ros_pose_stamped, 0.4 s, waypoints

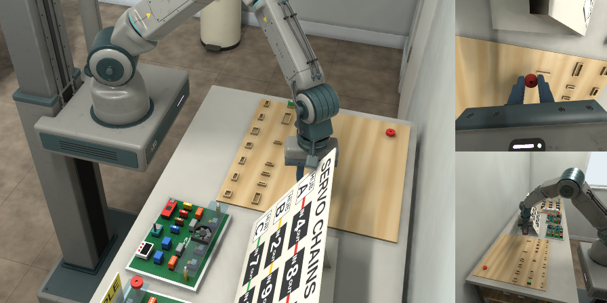R 575 -136 929, 1 0 -100, -97 -23 -1, 22. Base. Camera 653 -1046 1835, -21 71 -67, 96 28 0
pose: {position: {x: 0.5749, y: -0.1365, z: 0.9289}, orientation: {x: -0.784, y: 0.620, z: -0.005, w: 0.002}}
gripper: {position: 0.0223}
base: {forward: 0.0000, left: 0.0000, turn_left: 0.000}

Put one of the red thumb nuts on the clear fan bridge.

pose: {position: {x: 0.4743, y: -0.1182, z: 0.9444}, orientation: {x: -0.950, y: 0.311, z: 0.000, w: 0.000}}
gripper: {position: 0.0000}
